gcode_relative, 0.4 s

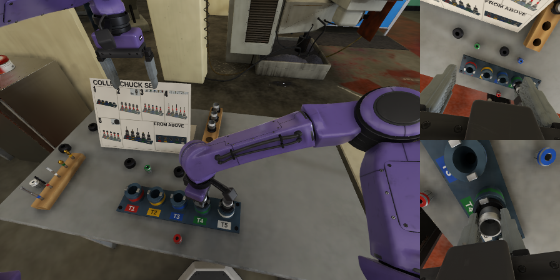R 342 25 954, 0 0 -100, 93 -38 0, 31. L 548 203 1233, 0 0 -100, 0 -100 0, 94. Base. Head 0 49. Camera 129 0 1470, 66 0 -75, 0 -100 0

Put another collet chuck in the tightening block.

T1 G91 G1 X0.0 Y0.0 Z-1.0 A0.0 B0.0 C0.0 S54.9
